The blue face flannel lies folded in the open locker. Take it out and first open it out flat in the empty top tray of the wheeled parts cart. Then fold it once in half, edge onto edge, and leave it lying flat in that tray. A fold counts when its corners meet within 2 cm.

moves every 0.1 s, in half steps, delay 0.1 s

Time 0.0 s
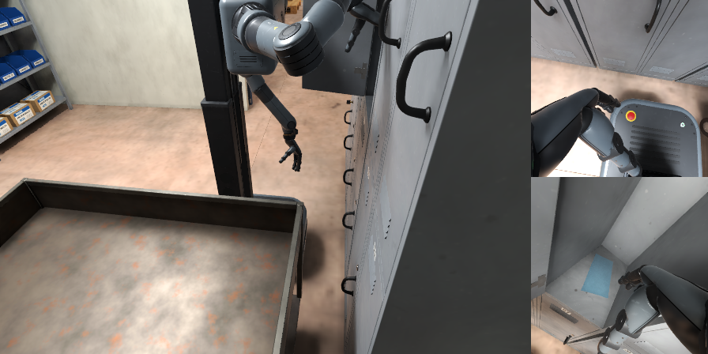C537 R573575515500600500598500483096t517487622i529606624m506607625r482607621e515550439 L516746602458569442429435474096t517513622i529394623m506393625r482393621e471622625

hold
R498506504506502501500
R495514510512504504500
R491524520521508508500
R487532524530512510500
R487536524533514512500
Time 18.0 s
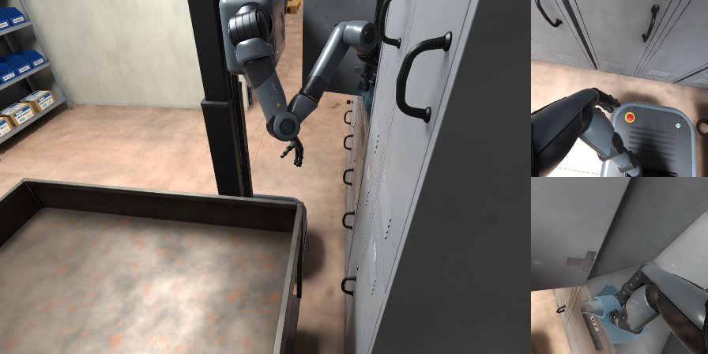C537 R583614532492599510591504541002t516528623i523547624m506547624r487548621e506623486 L518738602458570442429435474096t517513622i529394623m506393625r482393621e466618630

R435538509517468516500 L506476499e491490520
R438540510518470515500 L506476499e491490520
R441542508518472515500 L506476499e492490517
R439550495520474514500 L506474499e491490512
R437558478520476514500 L506474499
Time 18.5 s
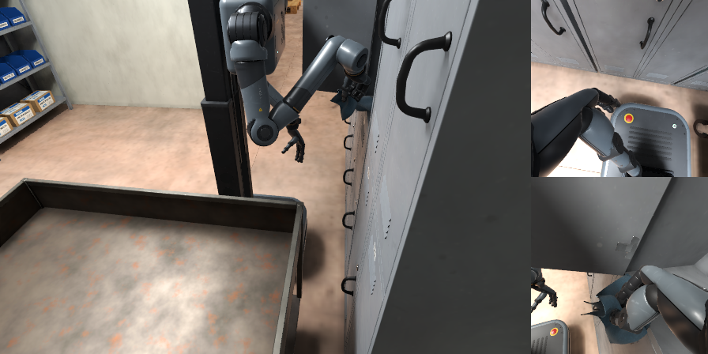C537 R563626534474594522574505567002t516528623i523547624m506547624r487548621e486626487 L520730602458569442429435474096t517513622i529394623m506393625r482393621e463615635

R442556451517484508500 L505474497
R452550429514494503500 L506476499
R462538415510504501500 L506476499
R470526408506510499500e441488499 L506476499
R473514402502514496500e448488504 L504480500
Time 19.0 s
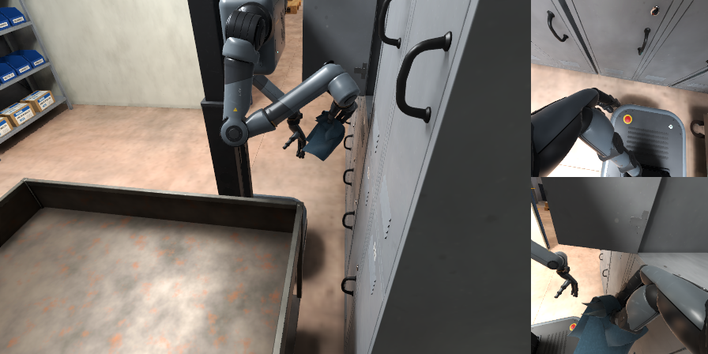C537 R552637518470590531571499571002t516528623i523547624m506547624r487548621e469625485 L521724601458569442429435474096t517513622i529394623m506393625r482393621e460613636

R475506402499516494500e456488501 L504486500
R477496401499518494500e464488499 L503492501
R479488400499522494500e470490497
R480480402496524493500e476490499
R481474404493524493500e482492497
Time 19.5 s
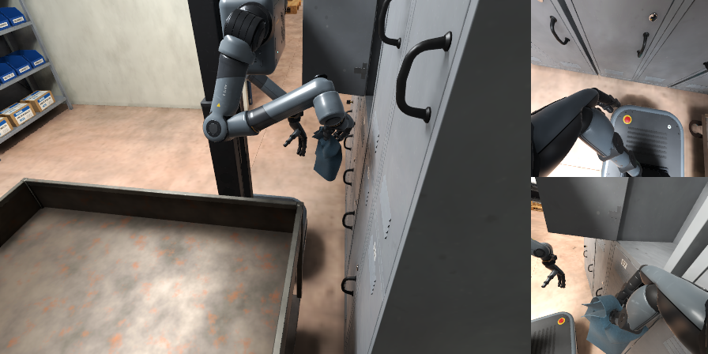C537 R546637491481592536582494557002t516528623i523547624m506547624r487548621e457621485 L522721601458569442429435474096t517513622i529394623m506393625r482393621e459612637

R479470408493524493500
R475468410491524494500
R471466410491524494500
R465466412491526496500
R455472415492526498500e461474486
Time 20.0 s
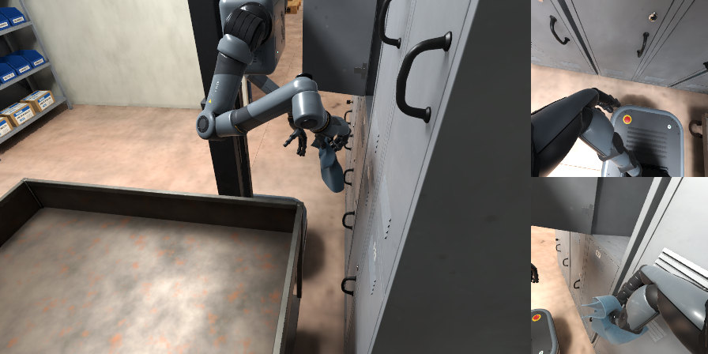C537 R539628466496595532592492537002t516528623i523547624m506547624r487548621e452619484 L522721601458569442429435474096t517513622i529394623m506393625r482393621e459612637

R450476418490526499500e453470489
R442482421488526500500
R439490423488524500500
R433496426489524502500
R430498428490524504500
